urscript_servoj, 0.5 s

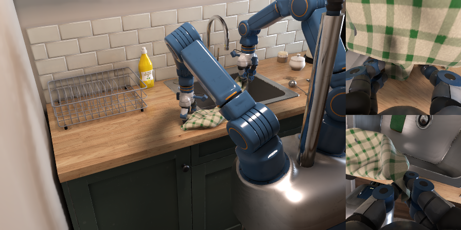R joints -40 35 -40 95 2 58 79, 490 -126 1061, 0 0 -100, 26 -97 0, 0, tips 0 -7 117, 18 8 119, -17 8 120. L joints 6 42 13 97 -38 49 -11, 510 157 934, 1 -1 -100, -75 66 -1, 62, tips 0 43 116, 15 -42 117, -15 -42 117. Torso joints 193. Camera -603 672 1604, 81 -33 -48, -39 -92 -5
servoj([-0.7013, 0.6147, -0.6958, 1.6571, 0.0371, 1.0200, 1.3862]) # right
rq_move(255) # right
set_thumb([0.000, -0.007, 0.117]) # right
set_index([0.018, 0.008, 0.119]) # right
set_middle([-0.017, 0.008, 0.120]) # right
servoj([0.1092, 0.7381, 0.2195, 1.6910, -0.6684, 0.8569, -0.1848]) # left
rq_move(118) # left
set_thumb([0.000, 0.043, 0.116]) # left
set_index([0.015, -0.042, 0.117]) # left
set_middle([-0.015, -0.042, 0.117]) # left
set_torso([0.193])

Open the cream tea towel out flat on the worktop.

rq_move(254) # right
set_thumb([0.000, 0.011, 0.104]) # right
set_index([0.015, -0.005, 0.112]) # right
set_middle([-0.015, -0.005, 0.112]) # right
servoj([0.1091, 0.7380, 0.2201, 1.6891, -0.6676, 0.8589, -0.1858]) # left
rq_move(153) # left
set_thumb([0.000, 0.034, 0.116]) # left
set_index([0.015, -0.033, 0.118]) # left
set_middle([-0.015, -0.033, 0.117]) # left
